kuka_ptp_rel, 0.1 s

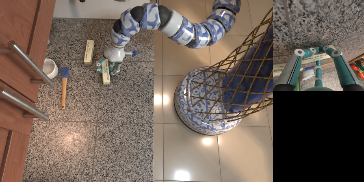R joints -3 10 -32 26 133 37 107, 739 147 23, 28 35 -89, 22 88 42, 21, tips 0 -6 144, 7 6 147, -34 20 146. Torso joints 595. Camera 602 582 967, 1 -34 -94, -100 -3 0

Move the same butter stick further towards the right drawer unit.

GRIP(34.6)
SET_thumb({thumb_x 0.0, thumb_y -2.0, thumb_z 0.0})
SET_middle({middle_x -1.0, middle_y 0.0, middle_z 0.0})
